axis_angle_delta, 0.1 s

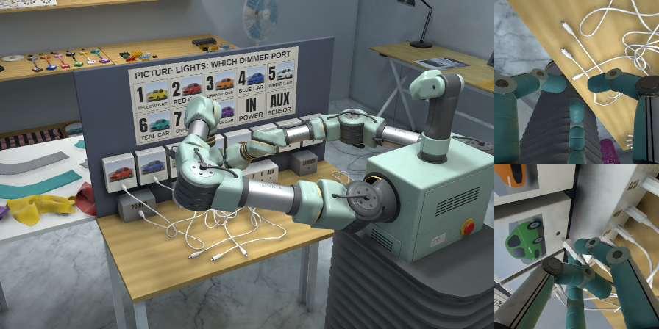R 665 246 125, 71 29 -64, -70 37 -62, 19, tips 0 28 102, 8 1 146, -15 6 150. L 421 415 210, -1 1 -100, 100 -9 -1, 28, tips 0 22 133, 19 -11 133, -19 -10 132. Base. Camera -650 927 924, 76 -46 -47, -51 -86 0

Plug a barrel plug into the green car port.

right position: 0.4 0.0 0.0; rotation: -0.11 0.15 -0.98 0.5; gripper: 0.4; thumb: 0.0 0.0 -0.1; index: -0.7 0.0 -0.3; middle: 0.8 -0.2 -0.3
left position: 0.0 0.0 0.0; gripper: 2.8; thumb: 0.0 0.0 0.0; index: 0.0 0.0 0.0; middle: 0.0 0.0 0.0
base: 0.0 0.0 0.0
